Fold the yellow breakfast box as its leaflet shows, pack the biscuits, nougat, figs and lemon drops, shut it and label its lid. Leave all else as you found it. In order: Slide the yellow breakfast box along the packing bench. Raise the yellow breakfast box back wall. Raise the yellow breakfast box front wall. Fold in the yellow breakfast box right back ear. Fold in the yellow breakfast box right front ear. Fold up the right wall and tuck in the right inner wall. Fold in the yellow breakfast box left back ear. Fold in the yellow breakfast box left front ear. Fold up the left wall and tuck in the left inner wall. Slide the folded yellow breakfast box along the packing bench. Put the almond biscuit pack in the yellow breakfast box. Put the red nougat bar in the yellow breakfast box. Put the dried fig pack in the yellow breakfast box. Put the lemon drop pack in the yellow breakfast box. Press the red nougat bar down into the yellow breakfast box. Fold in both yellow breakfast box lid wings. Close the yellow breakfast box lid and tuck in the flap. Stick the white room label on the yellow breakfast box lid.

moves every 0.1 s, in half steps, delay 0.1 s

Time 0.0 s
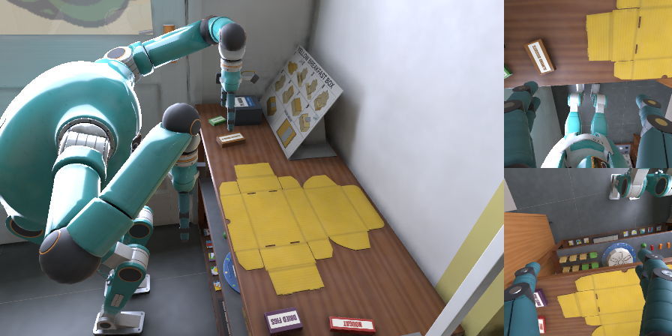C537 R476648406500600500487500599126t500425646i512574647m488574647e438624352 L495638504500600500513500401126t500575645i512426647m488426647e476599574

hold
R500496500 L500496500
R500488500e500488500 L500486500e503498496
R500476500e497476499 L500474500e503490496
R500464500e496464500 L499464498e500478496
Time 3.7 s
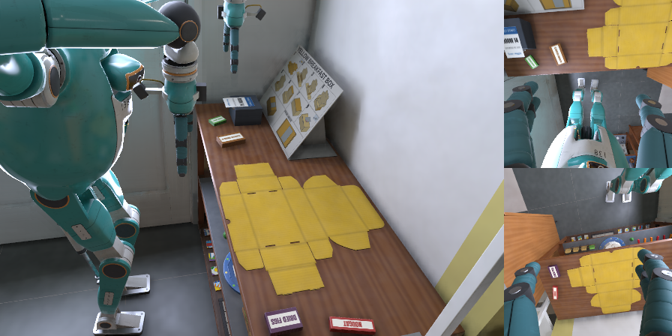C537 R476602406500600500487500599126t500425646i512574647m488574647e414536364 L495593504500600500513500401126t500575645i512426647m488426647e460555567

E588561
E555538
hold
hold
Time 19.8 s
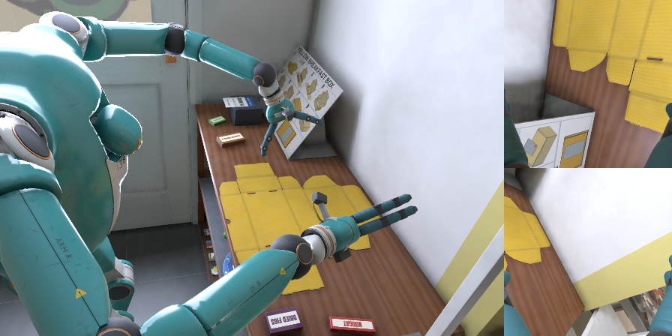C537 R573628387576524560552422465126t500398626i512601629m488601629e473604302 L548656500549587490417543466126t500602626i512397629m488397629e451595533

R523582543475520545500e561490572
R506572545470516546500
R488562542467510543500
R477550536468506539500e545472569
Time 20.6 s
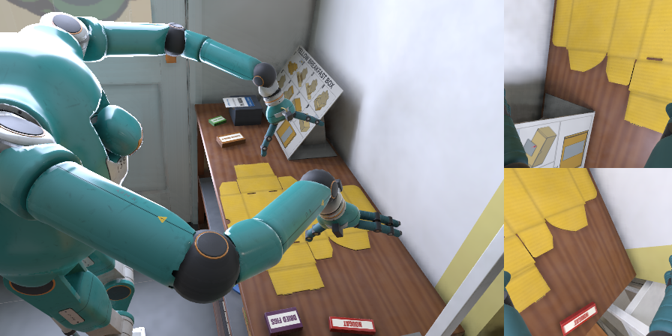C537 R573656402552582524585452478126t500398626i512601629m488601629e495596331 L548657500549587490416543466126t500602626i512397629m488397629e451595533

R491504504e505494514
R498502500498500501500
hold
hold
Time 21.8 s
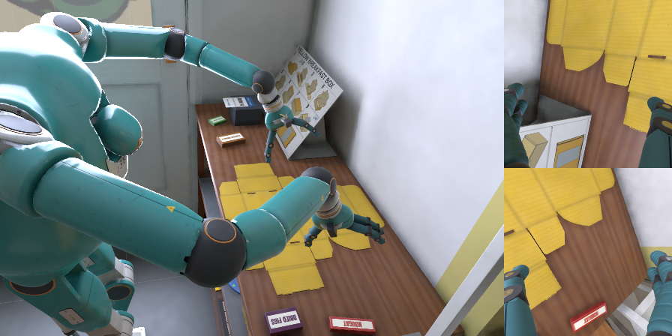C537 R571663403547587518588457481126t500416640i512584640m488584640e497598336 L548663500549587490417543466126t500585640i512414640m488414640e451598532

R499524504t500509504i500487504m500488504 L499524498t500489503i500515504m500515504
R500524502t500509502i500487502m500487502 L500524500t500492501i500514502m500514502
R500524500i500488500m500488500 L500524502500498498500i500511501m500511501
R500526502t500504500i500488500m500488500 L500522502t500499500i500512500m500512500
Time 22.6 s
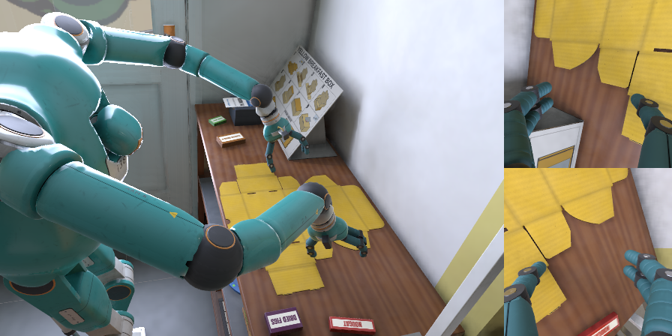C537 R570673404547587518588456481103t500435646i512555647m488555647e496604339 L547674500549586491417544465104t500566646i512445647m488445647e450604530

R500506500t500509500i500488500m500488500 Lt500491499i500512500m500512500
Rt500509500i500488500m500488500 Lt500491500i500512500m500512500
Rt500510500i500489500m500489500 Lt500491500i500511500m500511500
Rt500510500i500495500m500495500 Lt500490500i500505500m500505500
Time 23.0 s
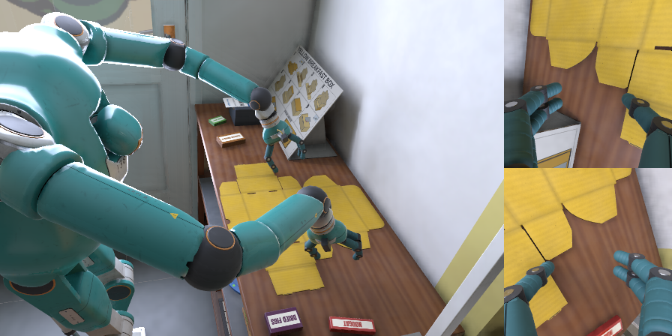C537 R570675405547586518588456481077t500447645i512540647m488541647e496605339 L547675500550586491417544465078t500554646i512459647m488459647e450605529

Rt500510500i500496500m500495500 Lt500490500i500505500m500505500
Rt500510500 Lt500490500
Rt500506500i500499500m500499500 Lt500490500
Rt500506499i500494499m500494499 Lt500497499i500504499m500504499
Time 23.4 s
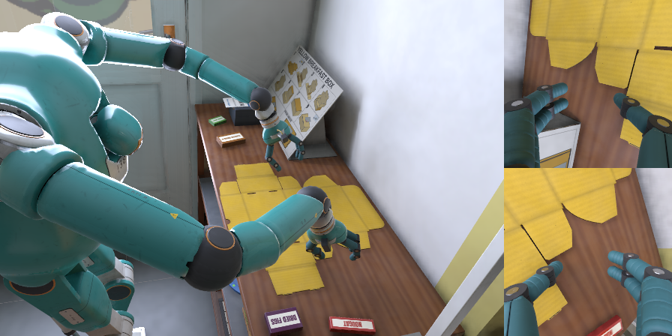C537 R570675405547586518588456481058t500459645i512534647m488534647e496605339 L547675500549586491417544465059t500542646i512466647m488466647e450605529

Rt500503500i500499500m500499500 Lt500490498i500509498m500509498
R500506500t500505499i500496499m500496499 L500508500t500498500i500502500m500502500
R498520500t500512499i500492499m500493499 L500520498t500491499i500504500m500504500e503504495
R496530499t500502500i500502500m500502500 L499530494498502501500t500501501i500495501m500495501
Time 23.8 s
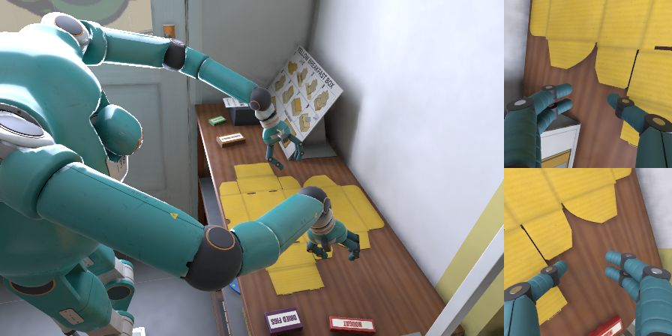C537 R570676405547586518588456481050t500464645i512531646m488531646e496605340 L547676500550586491417544465045t500533645i512472646m488472646e450605529

R498530500t500499501 L499530494
R500522502 L499524496
R498512501
R492506500 L495508497
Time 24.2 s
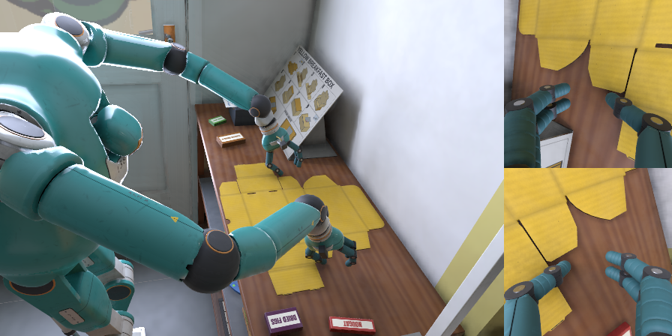C537 R570681405547586518588456481047t500468645i512532646m488532646e495608341 L547681498549586489417543465047t500532645i512468647m488468647e451608527

R481504502t500496500e500494490 L488506489
R469504499t500494501 L477506484t500505501
R456502493t500493501 L464506485
R449502488t500493501 L456506487t500508501
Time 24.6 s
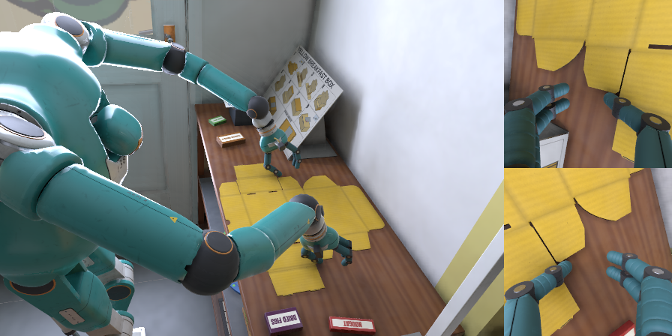C537 R566682405547586519588456481046t500470644i512533646m488533646e495607339 L545682497549586489417543465045t500530645i512467647m488467647e450608529

R451502488t500492501 L454504487
R453502489 L454504487t500510501
R451504488t500492501 L452504486500502500500t500510501
R451504488t500492502 L452506484t500511502e476496521
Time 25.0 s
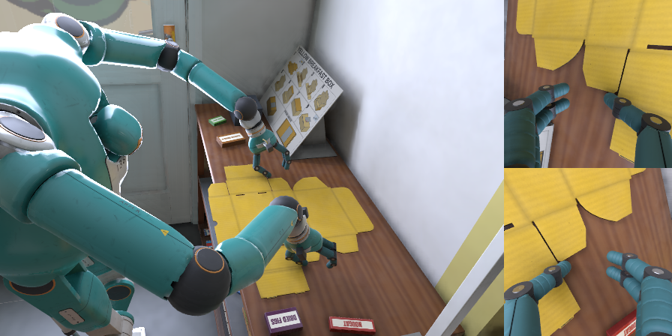C537 R556681402547586518588456481048t500468645i512533646m488533646e492608331 L535682494549586490417543465046t500530645i512467647m488467647e444608534

R449504488 L452506484t500511502
R449502488t500491502 L452506484
R451502488e490496473 L450506484t500511502
R463502491 L458506486t500512502
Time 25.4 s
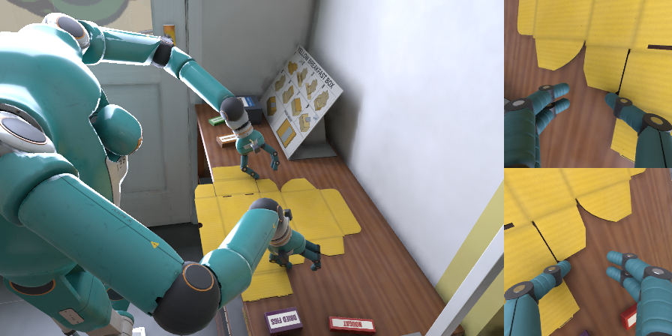C537 R546681399547586518588456481048t500467645i512533646m488533646e488608324 L526681492550586489417544466047t500532645i512467647m488467647e439607539

R480504497t500491501
Lt500512501
L497508497t500512501
Lt500512501
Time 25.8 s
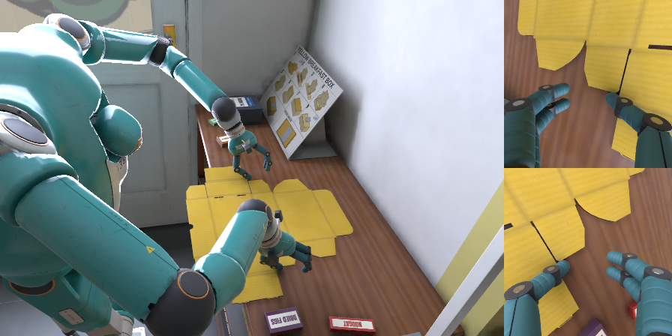C537 R541681398547586518588456481049t500466646i512533646m488533646e487607321 L521681490549586489417544466049t500533645i512467647m488467647e436607541

R502484500500496500500t500482499i500508500m500509500 L500492498t500518500i500495500m500495500
R513450499496490499500t500471498i500517500m500517500 L508462502t500519500
R506434510492470492500t500468496i500524500m500524500 L515444508487488501500t500516500
R478452523483442484500t500483499i500523500m500523500 L513450513468470503500t500498500
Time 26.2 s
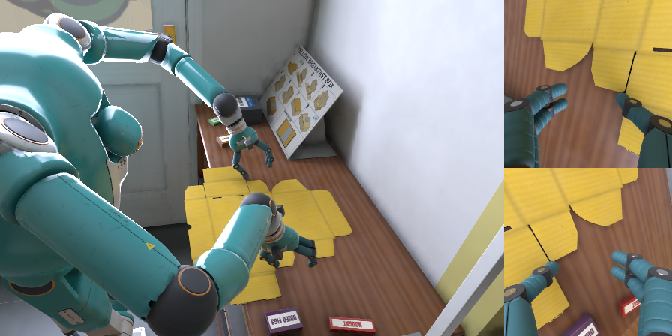C537 R543674398547586520588455488080t500446645i512543647m488543647e488604320 L522676491549586489417543465068t500549646i512464647m488464647e437606541

R455476532476424480500t500494501i500516500m500516500e504464493 L505468512455458506500t500490500
R451482533475418477500t500501502e505462495 L504476509452452505500t500489500
R455482532477416478500t500502501e506462499 L504478509452450505500t500493500
R457486535476418480500 L504482509451450507500
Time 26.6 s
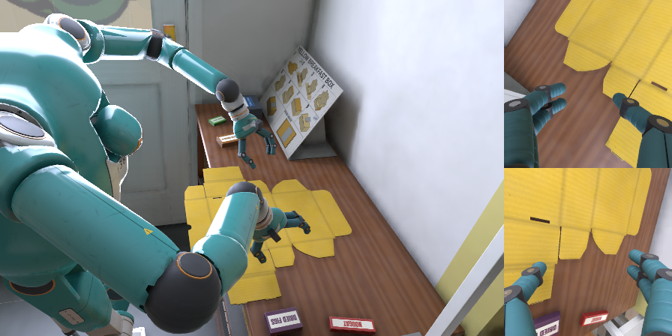C537 R534668405545583532570445545111t500435645i512563647m488562647e489595318 L523668493551583477433521429062t500541646i512463647m488463647e432604544

R459484535474418479500t500501500 L508482510449452506500e475510510
R457486535474418479500 L512486509449454508500e480510505
R456490537475416477500 L520492509450456512500
R455496541478418474500 L533500508448460518500
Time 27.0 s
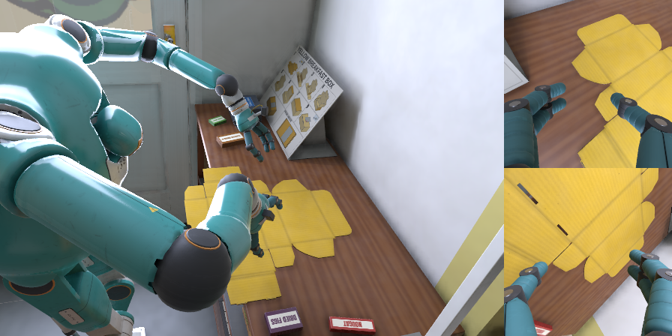C537 R524664413536584541518450585110t500436645i512563647m488563647e492587321 L526664495557575466464485408060t500540646i512463647m488463647e427607546

R458508547478420470500 L541508508445464524500
R463516557479420466500e524488553 L546506505445464524500
R466522564482420463500e526492564 L549508504445466524500
R466526562485422461500e523496565 L549510504445466524500
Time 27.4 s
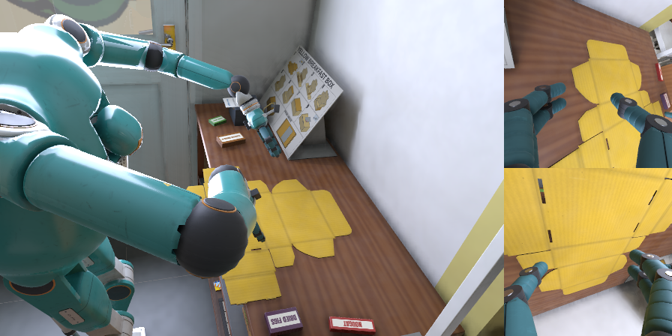C537 R515666425529583547454469583110t500436645i512563647m488563647e496583329 L535665495555568452497444417060t500540646i512463647m488463647e430613542

R464526561485422461500 L549510504444466526500
R464522561485422461500 L548508506445466524500
R472516547487438470500 L538508505456474518500
R487508519493472488500 L516506504479488509500
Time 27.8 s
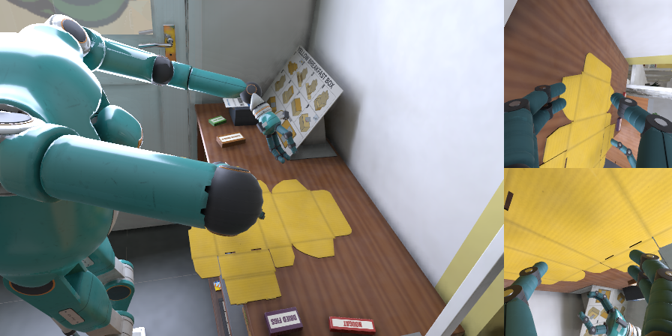C537 R507671439523582553410497543110t500436645i512563647m488563647e501581345 L546667496557556440527418450060t500540646i512463647m488463647e438620533

R497502503499494498500
hold
hold
hold
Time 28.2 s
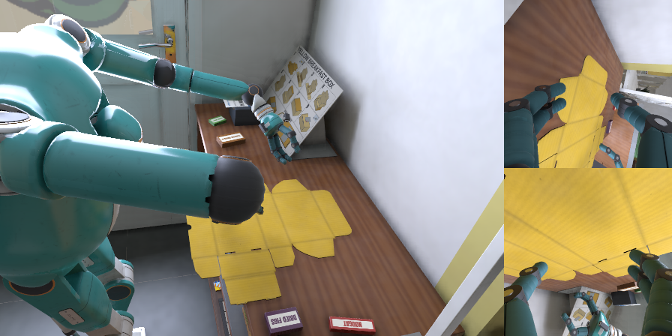C537 R506672440522582553407501537110t500436645i512563647m488563647e502580349 L547667496558554439531416455060t500540646i512463647m488463647e440621530

hold
L501502502
hold
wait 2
B496499500
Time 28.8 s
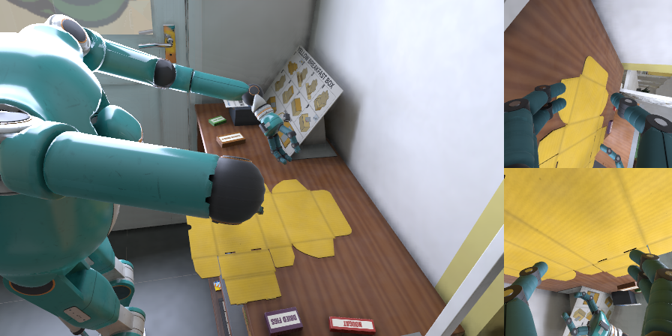C537 R507672440522582553407501537110t500436645i512563647m488563647e502580349 L547667497558554439530416455060t500540646i512463647m488463647e440621530

B484497501
B469495502
B462493502
B465494501
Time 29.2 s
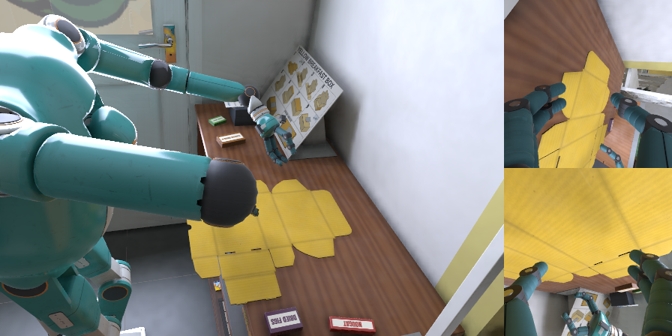C537 R501672438521582553407500537110t500436645i512563647m488563647e496580347 L542668495557554439531416455060t500540646i512463647m488463647e434621527

B479496501
hold
hold
hold
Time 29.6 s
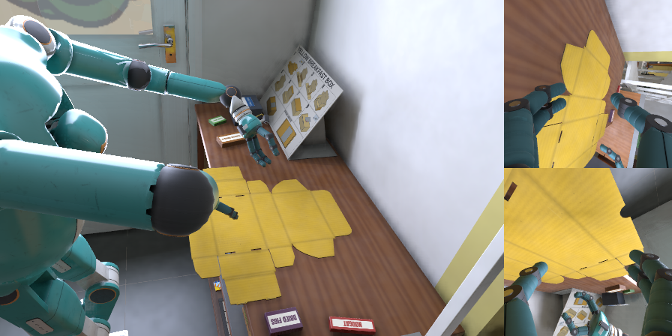C537 R490672433522582553407501537110t500436645i512563647m488563647e486580343 L530666490558554439531416455060t500540646i512463647m488463647e423621523

hold
hold
hold
hold
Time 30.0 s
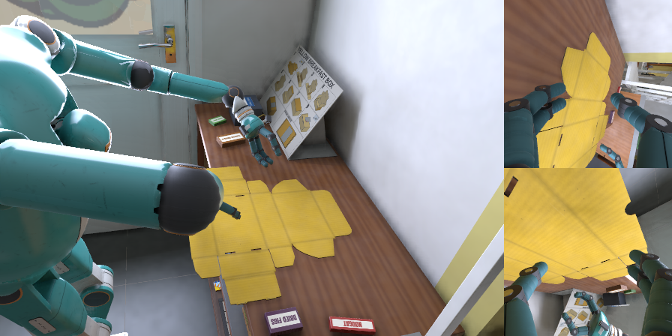C537 R491672434521582553407501537110t500436645i512563647m488563647e487580343 L531667491558554439531416455060t500540646i512463647m488463647e424621524

hold
hold
R505520505 L506508501
R512542511 L513518505
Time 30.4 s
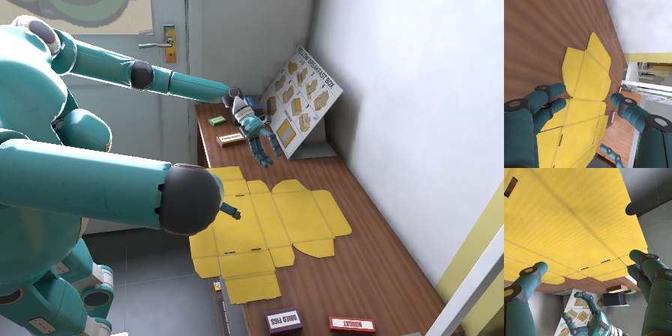C537 R491672434521582553407500537110t500436645i512563647m488563647e487580343 L531667491558554439531416455060t500540646i512463647m488463647e424621524

R514550512500500498500 L517520506
R510542511503500495500 L516516508
R501530504505500487500 L514516510
R494518499505500479500 L514514510
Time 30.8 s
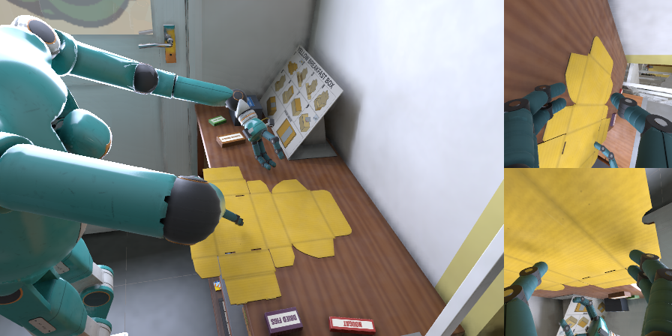C537 R494681436523581554407502536110t500436645i512563647m488563647e487589345 L534671492558554439531416455060t500540646i512463647m488463647e428622519

R495512497506500477500 L516516508
R496512499506500477500 L515518508
R496510499 L507512504
R498504500501500494500 L503504497
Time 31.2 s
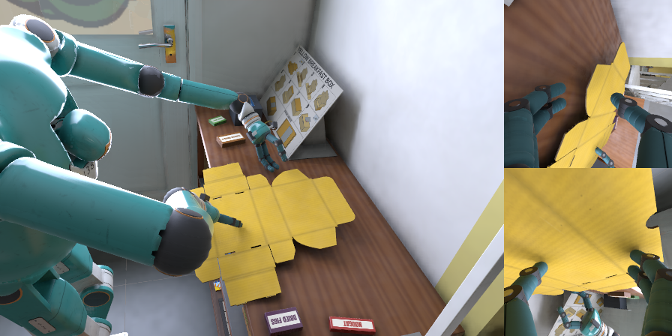C537 R493684436535574557408515536110t500436645i512564647m488563647e484601341 L538674494558554439531416455060t500540646i512463647m488463647e434621513

Ri500499500 L508498475
L516500451
L521502441
L523502442
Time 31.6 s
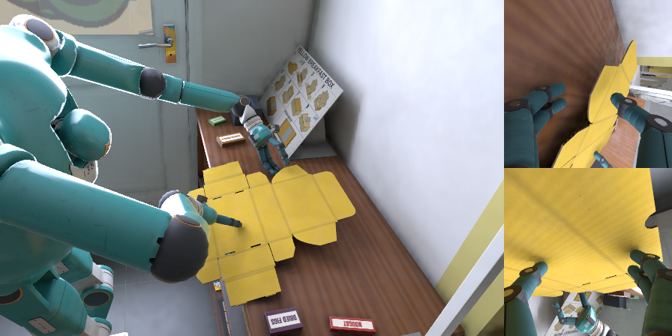C537 R493685436537573557409517537110t500436645i512564647m488563647e483602340 L540675489558554439531416455060t500540646i512463647m488463647e435622511

L522502444
Ri500498500 L521502448
L514500468
L504500491
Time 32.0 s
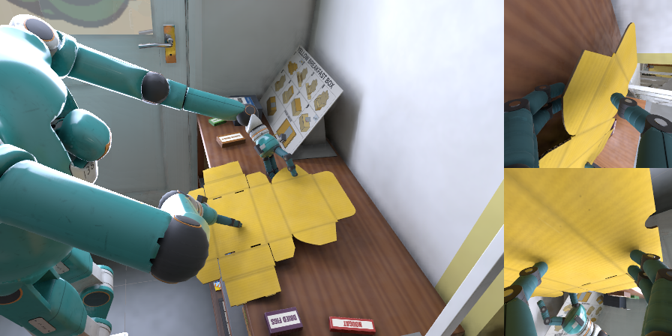C537 R493685436537573557409517537110t500436645i512564646m488563647e483602340 L544675476558554439531416455060t500540646i512463647m488463647e439622504

hold
hold
R504498501497500514500t500508500i500490500m500492500 L500502500502502499500t500492500i500505500m500505500
R508496500494500525500t500512500i500487500m500489500 L500504500505506495500t500489500
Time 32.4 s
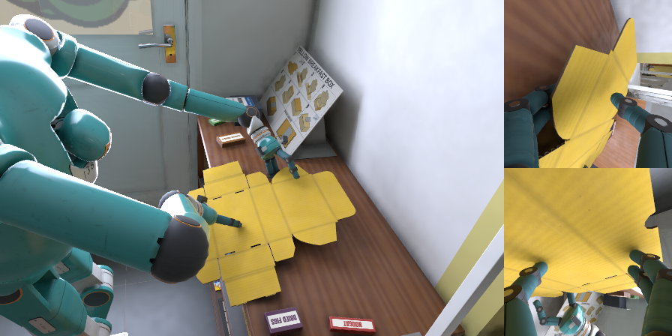C537 R492685436536574557408516536110t500436645i512562646m488563647e483602340 L545675475558554439531416455060t500540646i512463647m488463647e440622503

R520496501492500525500i500487500m500489500 L500504498506508493500t500495500i500505500m500505500
R531498501491500518500t500508500i500487501m500489500 L499502498503506495500t500495500i500505500m500505500
R537500501491500512500i500487501m500489500 L500500498503506495500t500498499i500501500m500501500
R541502500492500508500t500504501i500487501m500488500 L502502499504506493500t500493498i500504499m500504499
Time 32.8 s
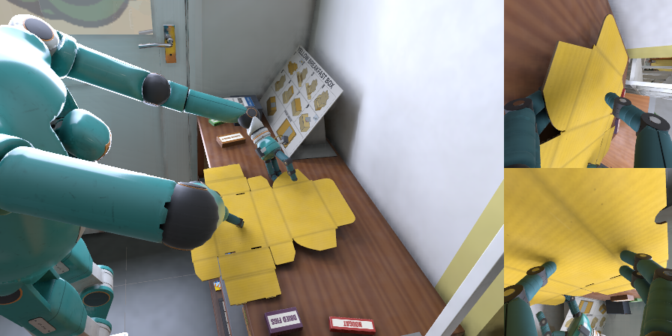C537 R497684436523582553407503536082t500450645i512549646m488549647e486591346 L545676474557554438524417450046t500531646i512468647m488468647e440622502

R543504500492500506500t500504500i500488500m500488500 L502502499506506493500t500488497i500507499m500507499
R541506500490502506500t500506500i500488500m500488500 L502504499505508495500t500485496i500511498m500511498
R533512500493500504500t500508500i500500499m500490500 L502504499505508495500t500490497i500508498m500508498
R527516500495500503500t500509500i500500499m500495500 L500498498506508493500t500509503i500499501m500500501
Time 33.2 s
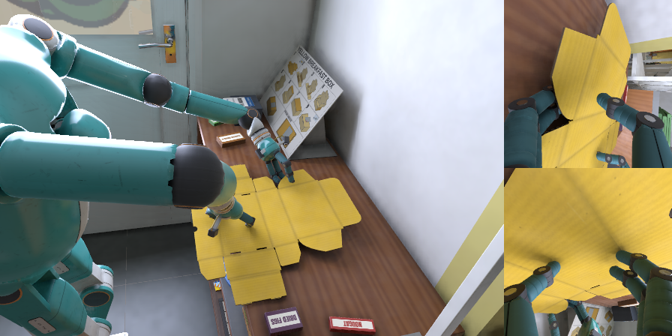C537 R505683437519586548407501536069t500454645i512545647m488535647e488581355 L545676474556553437518418446027t500518642i512474646m488474646e442621500

R516516500t500512500i500499500m500497500 L493484494510512486500t500513504
Rt500503500i500494501m500497499 L486468488513518481500i500496502m500498501
Rt500502500i500490501m500496499 L481464487514522479500m500501500
L479468484514524477500t500501500e474502537
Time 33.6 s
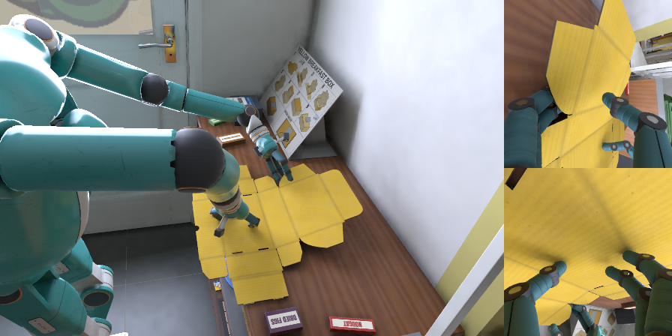C537 R507683436518586547407500536063t500462645i512553645m488531646e487577360 L542672473556552435502421438042t500529646i512470647m488468648e439623504

L479474486514524477500i500502500m500505499
L479478486514524477500i500503500m500506499
L476484488512526476500m500507499
L475488492512526478500i500504499m500508498
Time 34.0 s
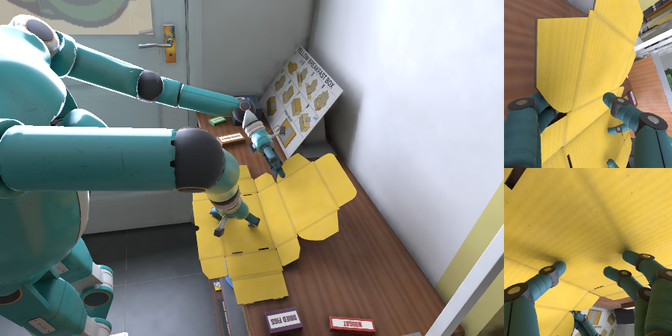C537 R507683436518587547407500536062t500462645i512553645m488528646e487577360 L537667470553550431476431432043t500529646i512469647m488467648e434624511

R501514502 L473490491512526478500i500504499m500509498
L472492489512526478500i500504499m500509498
L472494489512524476500m500509498
L471498491510524476500m500510498
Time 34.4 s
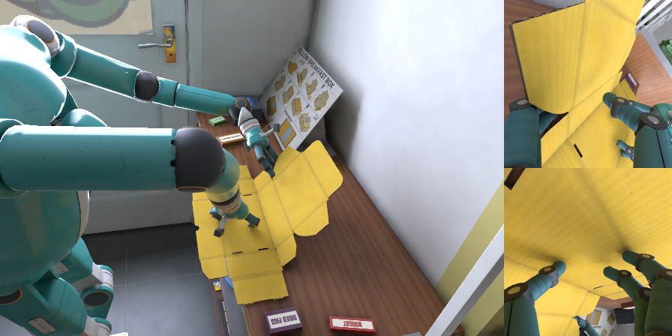C537 R507683436518586547407500536062t500461645i512553645m488528646e487577360 L532665468548547426452444433041t500529646i512472647m488469647e430626513

L471504491510526478500
L473506493510526478500m500510498
L471510493510526478500
L471512491510526478500
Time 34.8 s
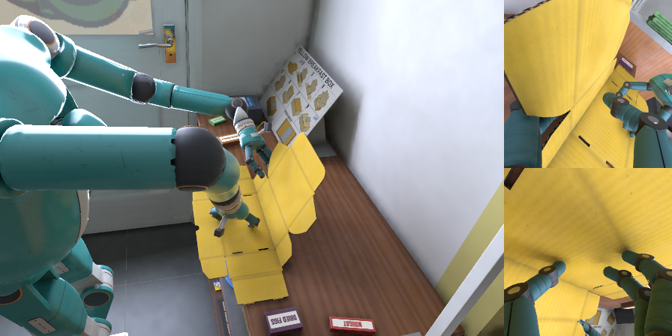C537 R507683436517586547407499536062t500461645i512552645m488528646e487577361 L526665467543545422431460440039t500529646i512473646m488471647e427628515

L473512491510526478500i500499500
L475516492510526478500
L475520494510526478500i500498500m500508499
L478520497510526478500i500499500
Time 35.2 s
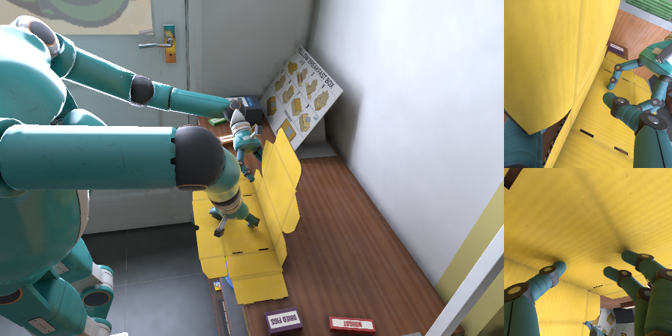C537 R507684436517586547407498536061t500462645i512552645m488528646e487576361 L520668466535544417415479452039t500529646i512473646m488472646e426630514

L480524497510526478500
L482528498508526477500
L484532498509526480500m500506499
L487536501509524480500
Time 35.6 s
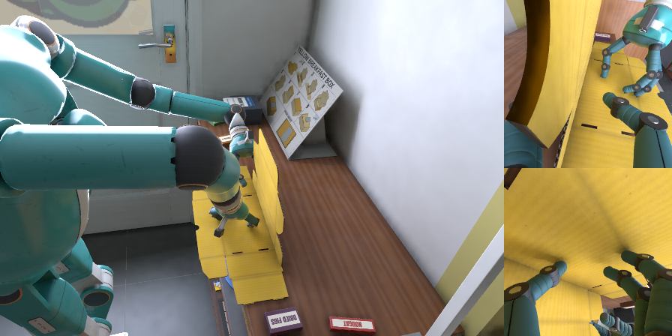C537 R507684436517586548407498536060t500463645i512551645m488528646e487576361 L516672465527544414405498469039t500529646i512472646m488473646e427631512

L490542498512516478500
L495548497514508479500m500506499
L497550495513500481500
L501548496512494484500
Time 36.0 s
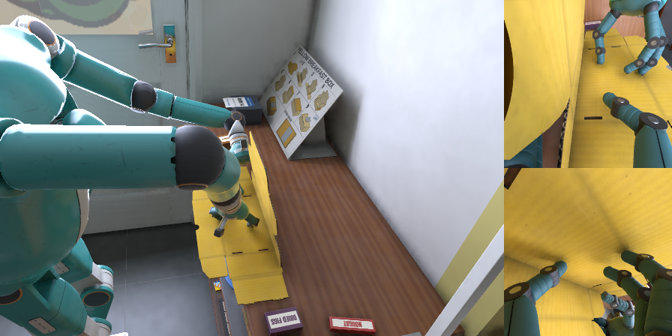C537 R507684436516586548407498536060t500463645i512551645m488528646e487576361 L515680465527546416404518479040t500529646i512471647m488472647e428632509

L499534498508496492500
Li500503500
L496514499
Li500505500
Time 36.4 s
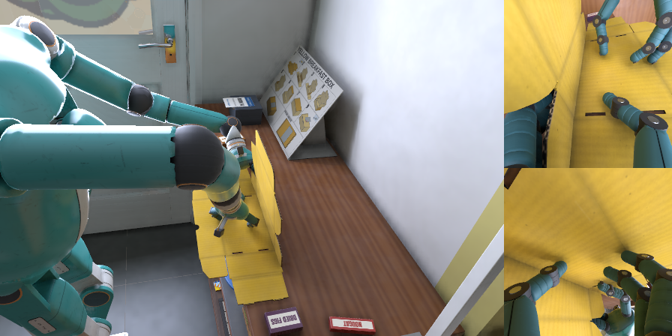C537 R507684436517586548407498536060t500463645i512551645m488528646e487576361 L516683465532547418406525477041t500529645i512468647m488472647e426635508

Lt500501500i500506499
Li500507499
hold
Li500508499
hold
R506506501 Li500509498m500507498
R508490500
R514480501499502496500 Li500509498
R522484503499504496500t500504500i500491501m500497500 Li500509499
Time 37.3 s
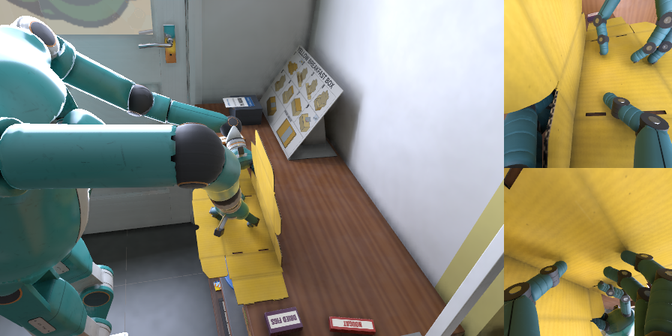C537 R507683436517587547407499536058t500463645i512548646m488528646e487575361 L516683465532547418406524477041t500529645i512470647m488472646e426635508

R522498501t500506499i500493500 Lm500506499
R518510500500502500500t500504500i500495500m500502500 Li500509498
R514518501t500503501i500490500m500504501 Li500509498
R506524500t500508499i500494499m500497499 Lm500505499
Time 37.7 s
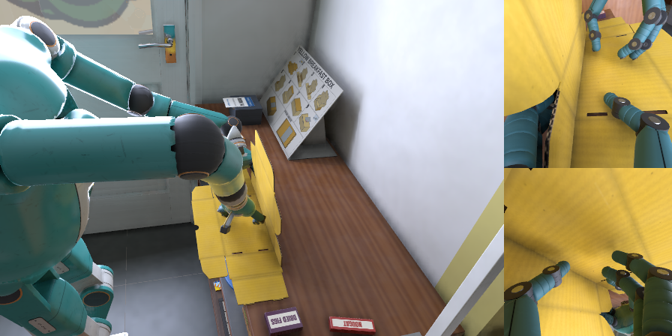C537 R512681437519586546408500538048t500467645i512539646m488526646e487573364 L516683464532548418406524477040t500530645i512471647m488474646e426635508

R500522500t500501500i500499500m500502500 L494510500t500499500m500504499
R501520496t500499500i500496501m500502500 L494502499
R497518495 L496494499m500503500
R489518493
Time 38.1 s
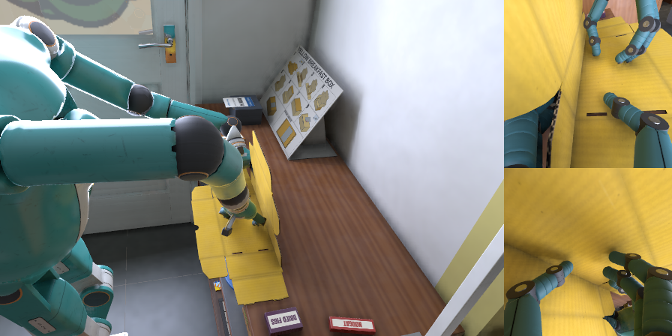C537 R512683437519586548408499538044t500470645i512535645m488529646e487575365 L516683464532548418406524477040t500530645i512472647m488474646e425635509

R482516489497498497500i500497502
R476518488t500505499i500498501m500496499 L499500498m500501500
R480518489497498497500t500500501i500500501m500500501 Lm500497500
R488518491t500499500i500502502m500501500 Li500504499m500496500
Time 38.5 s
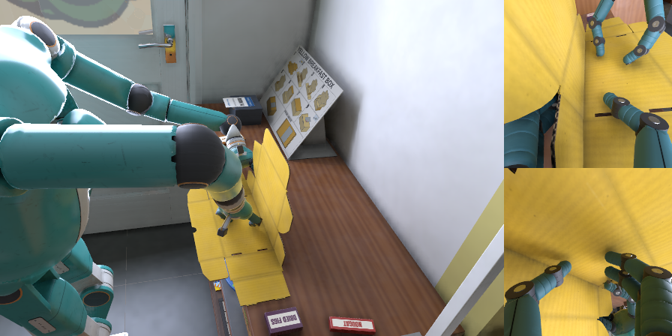C537 R509683436518586548407499537043t500469645i512529645m488530646e487577361 L516682465532548418406524477037t500529645i512475646m488476646e425635509

Li500503500
Ri500505504m500501500 Li500502500
Li500501500
Ri500506504 Li500501500
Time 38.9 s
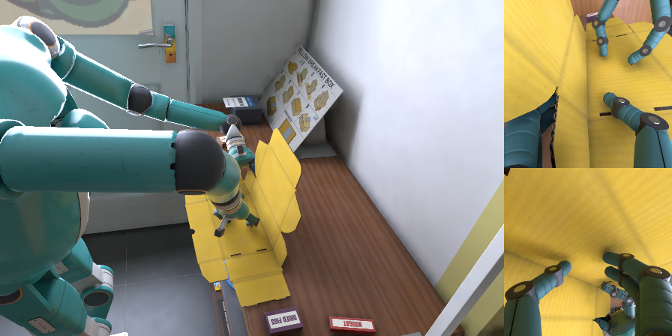C537 R508683436518586548407499537043t500469645i512527644m488530646e487577359 L516682465532548418406524477038t500529645i512475646m488473646e425635509

Ri500507504 Li500501500
Ri500508504 L499502498501498496500i500500499e491502510
Ri500509504 L498502493502492490500i500500499
Ri500510504 L496506493503490486500
